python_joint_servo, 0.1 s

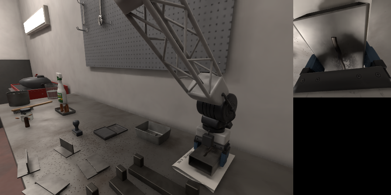R joints 14 6 27 99 0 48 -11, 754 -177 941, 0 0 -100, -5 -100 0, 80. Camera 266 -311 1266, 72 65 -24, 67 -74 0
arm.servo_j([0.238, 0.106, 0.474, 1.732, 0.004, 0.830, -0.194])
arm.gripper.move(0.080)

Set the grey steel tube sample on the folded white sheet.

arm.servo_j([0.237, 0.114, 0.484, 1.735, 0.004, 0.810, -0.193])
arm.gripper.move(0.070)
